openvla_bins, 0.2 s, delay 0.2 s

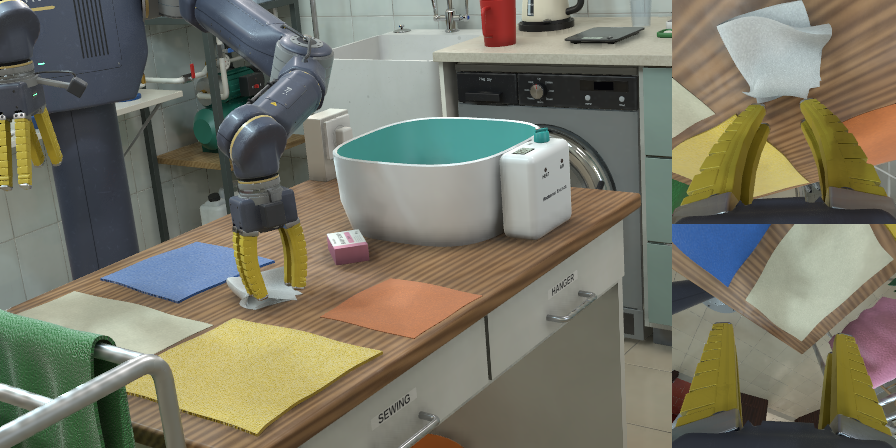R -468 -72 1732, 11 95 30, -9 31 -95, 110. L -93 100 1739, 14 96 24, 89 -23 39, 43. Camera 634, -10 -95 -30

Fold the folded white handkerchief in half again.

128 128 128 128 128 128 255 128 133 130 128 128 128 96
